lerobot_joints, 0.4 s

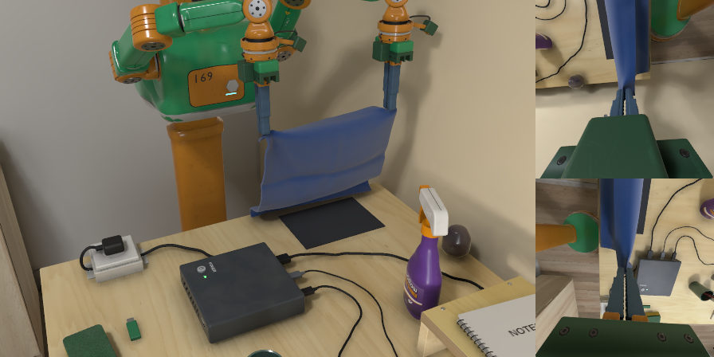R joints 122 0 -96 65 -60 97 -24, 368 14 1001, 4 1 -100, 100 -1 4, 2. L joints 139 -11 123 80 41 82 38, 369 309 1000, 4 1 -100, -100 1 -4, 3. Torso joints 717. Camera 1252 -361 1420, -80 35 -49, 41 91 -2
{"right_j1.pos": 122.2, "right_j2.pos": 0.2, "right_j3.pos": -96.2, "right_j4.pos": 65.1, "right_j5.pos": -60.5, "right_j6.pos": 96.8, "right_j7.pos": -24.5, "right_grip.pos": 3, "left_j1.pos": 139.3, "left_j2.pos": -11.4, "left_j3.pos": 123.1, "left_j4.pos": 80.5, "left_j5.pos": 40.7, "left_j6.pos": 82.4, "left_j7.pos": 37.9, "left_grip.pos": 4, "t1.pos": 717.4}

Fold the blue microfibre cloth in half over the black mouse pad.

{"right_j1.pos": 113.6, "right_j2.pos": -0.4, "right_j3.pos": -103.6, "right_j4.pos": 65.5, "right_j5.pos": -73.6, "right_j6.pos": 82.5, "right_j7.pos": -26.1, "right_grip.pos": 5, "left_j1.pos": 129.6, "left_j2.pos": -8.8, "left_j3.pos": 128.7, "left_j4.pos": 79.6, "left_j5.pos": 52.6, "left_j6.pos": 66.0, "left_j7.pos": 36.8, "left_grip.pos": 5, "t1.pos": 717.5}
